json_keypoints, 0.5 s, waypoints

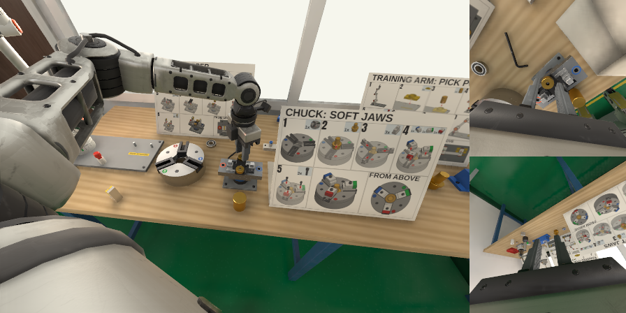R 280 -410 331, 57 0 -82, 0 100 0, 26. L 472 210 109, 0 0 -100, -58 -82 0, 31. Base. Head 29 46. Camera 111 39 501, 61 34 -72, 48 -88 0
{"right": {"points": [212.4, -410.5, 429.9, 280.3, -433.6, 330.9, 280.4, -387.4, 331.0]}, "left": {"points": [472.2, 209.2, 228.7, 457.0, 188.6, 108.7, 486.5, 230.5, 108.7]}, "base": [0.0, 0.0, 0.000], "head": [0.501, 0.798]}

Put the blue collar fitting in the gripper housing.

{"right": {"points": [212.0, -410.6, 429.4, 280.0, -433.6, 330.5, 280.1, -387.5, 330.6]}, "left": {"points": [494.0, 184.1, 377.5, 480.3, 157.8, 258.4, 484.5, 209.0, 257.7]}, "base": [0.2, 0.0, 0.000]}
